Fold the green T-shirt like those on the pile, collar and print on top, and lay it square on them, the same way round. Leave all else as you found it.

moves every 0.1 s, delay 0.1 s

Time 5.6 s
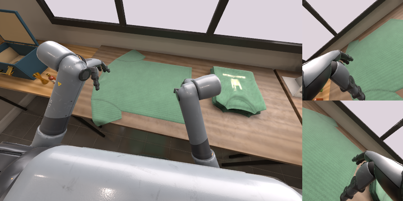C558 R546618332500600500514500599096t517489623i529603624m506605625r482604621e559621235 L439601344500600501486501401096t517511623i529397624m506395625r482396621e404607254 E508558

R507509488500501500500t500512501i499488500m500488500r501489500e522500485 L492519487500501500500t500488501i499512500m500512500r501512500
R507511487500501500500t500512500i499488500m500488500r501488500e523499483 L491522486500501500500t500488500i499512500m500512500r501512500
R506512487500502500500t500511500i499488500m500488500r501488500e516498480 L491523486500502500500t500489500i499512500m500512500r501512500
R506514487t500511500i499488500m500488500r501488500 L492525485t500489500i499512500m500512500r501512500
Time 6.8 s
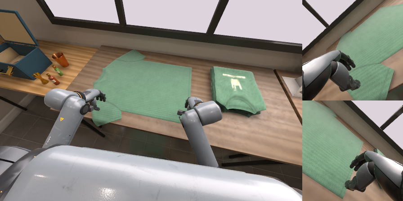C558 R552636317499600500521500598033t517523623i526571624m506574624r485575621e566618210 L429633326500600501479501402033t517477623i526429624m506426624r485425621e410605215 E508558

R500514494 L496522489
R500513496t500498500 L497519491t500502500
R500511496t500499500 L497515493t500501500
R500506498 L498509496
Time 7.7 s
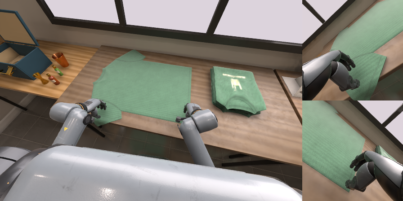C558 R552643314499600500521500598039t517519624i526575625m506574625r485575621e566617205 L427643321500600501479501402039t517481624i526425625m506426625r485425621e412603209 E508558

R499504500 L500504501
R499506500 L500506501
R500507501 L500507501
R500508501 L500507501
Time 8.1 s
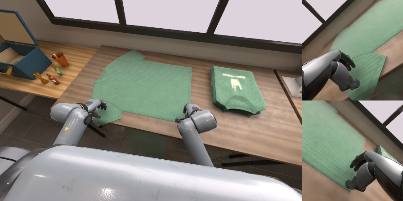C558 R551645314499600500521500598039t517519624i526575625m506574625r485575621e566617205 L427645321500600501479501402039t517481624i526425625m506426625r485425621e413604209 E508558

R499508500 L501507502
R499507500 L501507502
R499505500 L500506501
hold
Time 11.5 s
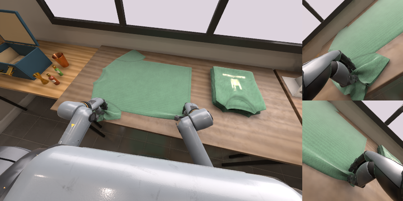C558 R551649318499600501521500598007t517534624i524557625m506557625r487553621e566618208 L428648326500600502479502402007t516466624i524443625m506442625r487444621e413606214 E508558

Rt500506500i499493500m500494500r501494499 Lt500494500i499507499m500505500r501506500
Rt500507500i499492499m500494500 Lt500494500i499507499m500505500r501506500
Rt500508499m500494499r500498500 Lt500494500i499507499m500505500
Rt500505498i500495498 Lt500492499m500506499
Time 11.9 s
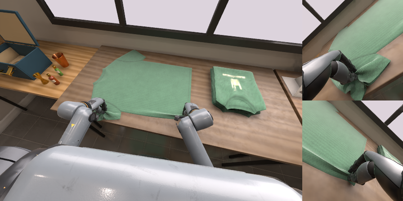C558 R552648318499600501521499598000t517536625i524552625m506553626r487548621e566618208 L428648326500600502479502402000t516463625i524447626m506447625r487451622e413606214 E508558

Rt501510497i499494498 Lt500497499i500503499m500506499
Rt501515496i499492498m500495498 Lt501491497i500505498m500503498
Rt502516495i499492497 Lt502487496i499508497m500504498
Lt502484495i499508497
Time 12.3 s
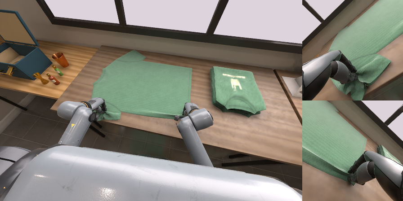C558 R552649318499600500521500598000t516536625i524552625m506552625r487548621e566618208 L428648326500600502479502402000t516464625i524450625m506448625r487452621e413606214 E508558

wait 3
R501499501t502517495m500495498 L500498502t502482495i499509497m500505498
R501494503t503524492i499487495m500493497 L501492505t503476492i499513495m500506497
R501492505t503525491i499486494m500492496 L502486509t503474490i499514494m500507496
R501492505i499485494 L502484511
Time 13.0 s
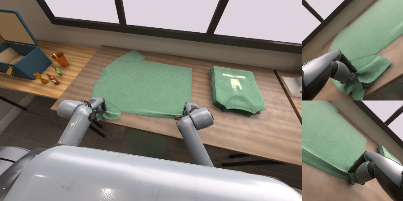C558 R552647319500600500521500598000t516537625i524552625m506552626r487548621e566618209 L428647327500600501479501402000t516463625i524449625m506448625r487452621e413607215 E508558

R502492506t503525490 L503482514
R502492507 L504479517
R502492508 L504477520
R502491510 L504476522
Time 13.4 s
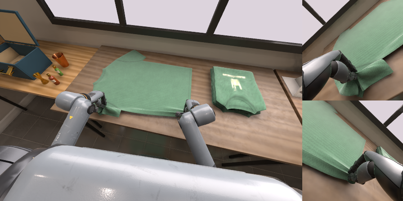C558 R552644321499600500521500598000t516537625i524551625m506552625r487548621e566619212 L430639333500600501479501402000t516462625i524448625m506448625r487452621e410608223 E508558

R502490510 L505476523
R502490511 L505476524
R503491511 L505476525
R502492510 L506478526
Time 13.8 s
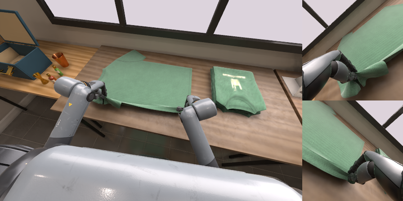C558 R553640325499600500521500598000t516537625i524551625m506552625r487548621e566620218 L432628342500600501479501402000t516462625i524448625m506448625r487452621e408610236 E508558

R502492510e507501514 L506482524
R503494510e511500514 L505485522
R503496509e508499511 L504490519
R502497506 L503493516
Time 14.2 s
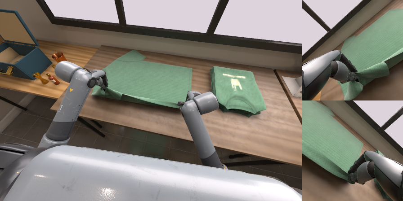C558 R554636330500600500521500598000t516537625i524551625m506552625r487548621e569620225 L434620354500600501479501402000t516462625i524448625m506448625r487452621e407609253 E508558

R500498503 L502496509501500500500
hold
L500500500
hold
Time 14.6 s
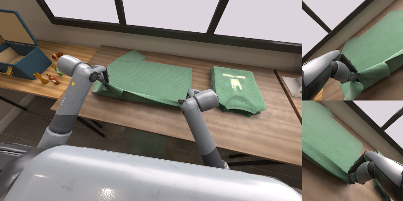C558 R555636332499600500521500598000t516537625i524551625m506552625r487548621e569620226 L435619357500600501479501402000t516462625i524448625m506448625r487452621e407609256 E508558

hold
hold
hold
hold
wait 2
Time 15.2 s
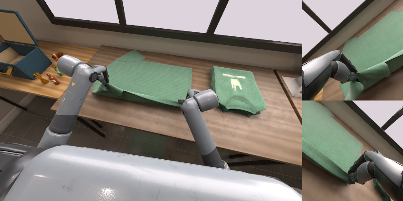C558 R555636332499600500521500598000t516537625i524551625m506552625r487548621e569620226 L435619357500600502479502402000t516462625i524448625m506448625r487452621e407609256 E508558

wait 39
R501500503498500500500 L501501506498500500500
R502501506496500501500 L503503512496500501500
R502502508495500501500 L504505517495500501500
R502503509495500501500 L504508520494500501500
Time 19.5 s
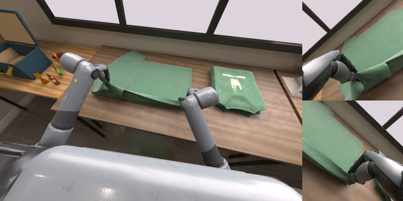C558 R555636334498600495521505598000t516537625i524551625m506552625r487548621e569620230 L436620361499600497479497402000t516462625i524448625m506448625r487452621e408608262 E508558

R503504510494500501500e504499519 L504511521494500502500
R503504510493500502500e508497521 L504513522494500502500
R503505511493500502500e509496521 L505516524493500501500
R502506511493500501500e508496521 L506518525493500501500
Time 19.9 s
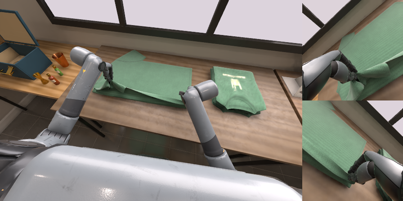C558 R556638337496599487521514597000t516537625i524551625m506552625r487548621e571620237 L437625370497599488479488403000t516462625i524448625m506448625r487452621e409606271 E508558

R502507511492500501500e504496521 L506519524493500502500
R503507510492500502500e500496520 L505519523493500502500
R502507510493500502500e499496518 L505519521493500502500
R502507509493500502500 L504519519493500502500
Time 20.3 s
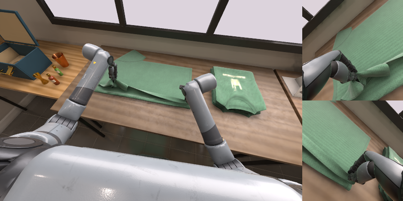C558 R557642342494596474520526594000t516537625i524551625m506552625r487548621e572618247 L440634380494597475479474406000t516462625i524448625m506448625r487452621e416602286 E508558

R502507508493500501500 L504517517494500502500
R502506507493500501500 L504516515494500501500
R501504506494500502500 L503514513494500501500
R501503505494500502500 L502511511495500501500
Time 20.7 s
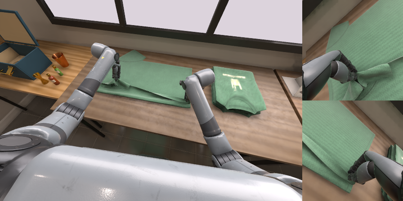C558 R558644345492593464520537591000t516537625i524551625m506552625r487548621e572616254 L441641387492593465480464409000t516462625i524448625m506448625r487452621e422597295 E508558

R501503504495500501500 L502509509496500501500
R501503503496500500500e506496509 L502508507496500501500
Re507497505
hold
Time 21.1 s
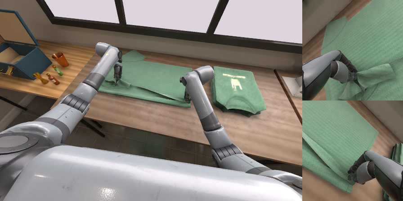C558 R558645346491591459519542589000t516537625i524551625m506552625r487548621e573614258 L442644390491591460480459411000t516462625i524448625m506448625r487452621e426594300 E508558

hold
hold
R500500500 L500500500
hold
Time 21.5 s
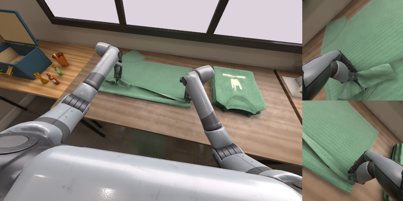C558 R558645346491591459519542589000t516537625i524551625m506552625r487548621e573614258 L442644390491591460480459411000t516462625i524448625m506448625r487452621e426594300 E508558

hold
hold
hold
hold
hold
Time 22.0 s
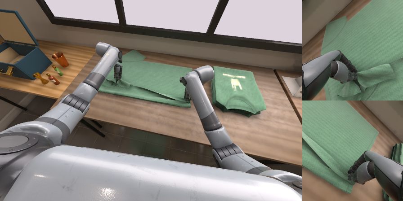C558 R558645346491591459519542589000t516537625i524551625m506552625r487548621e573614258 L442644390491591460480459411000t516462625i524448625m506448625r487452621e426594300 E508558

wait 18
R501499502t503521492i499489496m500495497r500502501 L500499502t503479492i499512495m500505497r500498500
R501499505t502507496i500504500m500505499r499509501 L501498505t502494497i500499499m500495499r499488501
R502499507t501490499i501515501m500513500r498519501 L501498507t501511499i501485500m500484500r498477502
R502498507t501484499i502516499m500518500r498520500 L501499507t501517499i502481500m500486499r498482500
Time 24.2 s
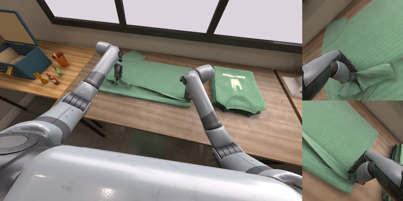C558 R558645348491591459519542589001t516538623i524555626m506557624r487556622e573613260 L442644392491591460481459411001t516461623i524445625m506442625r486442622e427592302 E508558

R502498508501500500500t501481500i502520498m500516500r499513500 L502499507501500500500t501520500i502480499m500485500r499491499
R502499508502500500500t500489500i501512498r499509499 L503499508502500500500t500511500i501490499r499494498
R502500509504500499500t500496500i501506500 L502500510504500499500t500504500
R502500510506500499500 L503499512506500499500m500499500
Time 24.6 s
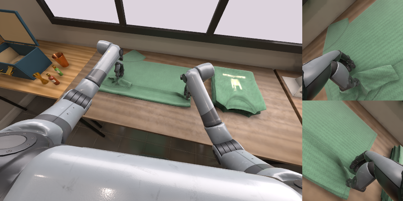C558 R559645351491592461519540590035t517521623i526573624m506572624r485571621e573612261 L443643395492592463480462410035t517479623i526427624m506428625r485429621e429591304 E508558

R502500511506500499500t500501500 L503500514507500499500
R502500512506500499500 L503500515507500499500
R502499513507500498500 L503500515506500499500
R503499512507500498500 L504500515506500499500
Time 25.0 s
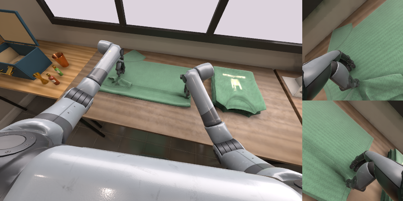C558 R560645357493595470520531593034t517521623i526572625m506572624r485573621e574612262 L445644402493596471480471407035t517479623i526427624m506428625r485428621e430590305 E508558

R503499511506500499500 L503499514506500499500
R502498511505500499500 L503497513506500499500
R502496512505500499500 L503495513506500498500
R503494511505500499500 L503493513505500498500
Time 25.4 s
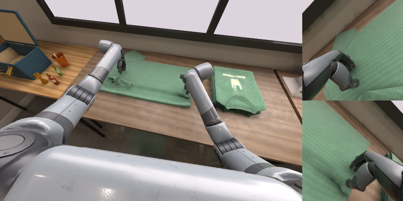C558 R561644362495597478520523595034t517521623i526572625m506572624r485573621e574611263 L446643408495598480479479404035t517479623i526427624m506428625r485428621e432588307 E508558

R503491509505500499500 L502491511505500499500
R502489508505500499500 L502489508505500500500
R501486507504500500500 L501487507504500499500
R501484506504500500500 L501484506503500499500
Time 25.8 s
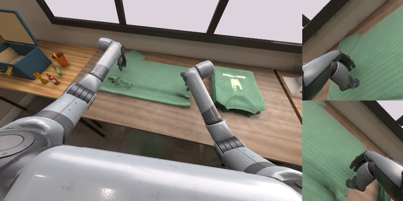C558 R562640366496599484521517596034t517521623i526572625m506572624r485573621e575611264 L447639412496599486479485403035t517479623i526427624m506428625r485428621e432587308 E508558

R501481505504500499500 L501480505503500499500
R501478504503501499500 L501477504504500499500
R501473503503501499500 L501473503504500499500
R501473503503500499500 L500473502503500500500
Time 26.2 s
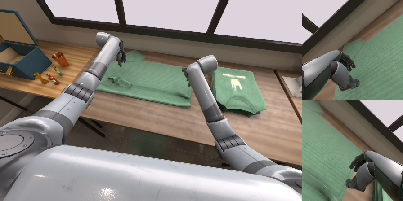C558 R563630368497599490522511597034t517521623i526572625m506572624r485573621e575609266 L448628415498600492479491403035t517479623i526427624m506428625r485428621e430586308 E508558

R500483502 L500482501
R500494500
hold
hold
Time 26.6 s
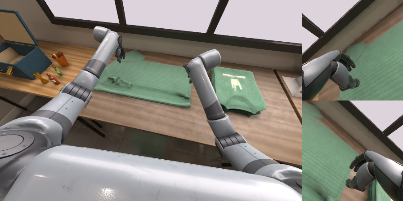C558 R563625369498600491521509597034t517521623i526572625m506572624r485573621e576609267 L447624415498600493479492403035t517479623i526427624m506428625r485428621e430585308 E508558

R500500495505500499500t500497500i500503500m500503500r500503500 L499500492504500499500t500503500i500497500m500497500r500496500
R500500490509500498500t500491500i501509500m500509500r499509500 L498499484507500498500t500508500i501492500m500491500r499491500
R499501486511500498500t500487500i501512500m500512500r499512500 L496499477509500498500t500512500i501488500m500488500r499488500
R498501485513500497500 L496498475511500498500m500490500
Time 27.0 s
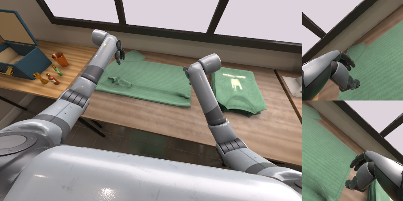C558 R563625366500600502521498598049t517514623i527580625m506580625r484580621e577612260 L447623410500600502479502402049t517486624i527420624m506420625r484420621e424593300 E508558

R499503485514500497500 L496500473512500497500
R499504484515500497500 L497500472512500497500r500498500
R499506483517500497500 L497500471513500497500
R499506483518500496500 L497500470514500496500
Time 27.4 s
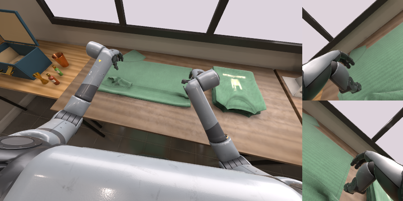C558 R563626360505597525521475594060t517508623i527585625m506585624r484585621e577617243 L445623398504598521479521404060t517491623i527415624m506415625r484415621e417605282 E508558

R498507482517500496500 L496501469515500496500
R498508483515500497500 L495502469515500497500
R498511483512500498500e495501464 L495504470514500497500
R498512484510500498500 L496507470512500497500
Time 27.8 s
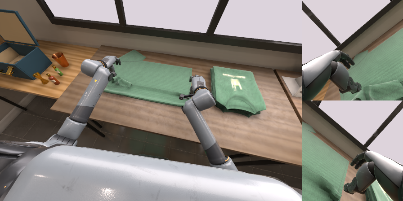C558 R562629353510589545519454586060t517508623i527585625m506585624r484585621e575619226 L444623386508591541481542411060t517491623i527415624m506415625r484415621e415612261 E508558

R498513487509500498500 L496513470510500497500
R499513490508500498500 L496518471509500498500
R500513494506500499500 L496521477508500498500
R500513498 L498522484507500498500
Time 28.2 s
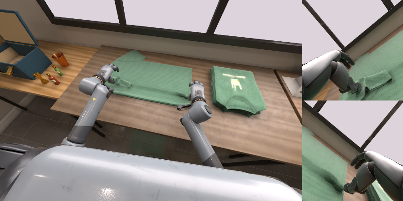C558 R561634349512582555518443580060t517508623i527585625m506585624r484585621e570619216 L442630375511583554483555418060t517491623i527415624m506415625r484415621e418616243 E508558

R501513500 L500522493504500499500
R501513501 L501521499
R501512501 L500519501
R501510501 L500516502500500500500
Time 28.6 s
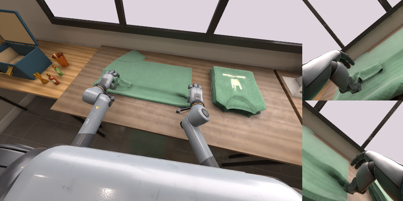C558 R562639349512582556518443580060t517508623i527585625m506585624r484585621e567619215 L442638373512581557483558420060t517491623i527415624m506415625r484415621e420617239 E508558

R501505500 L500509501
hold
hold
L500500500
R500500501 L500500501
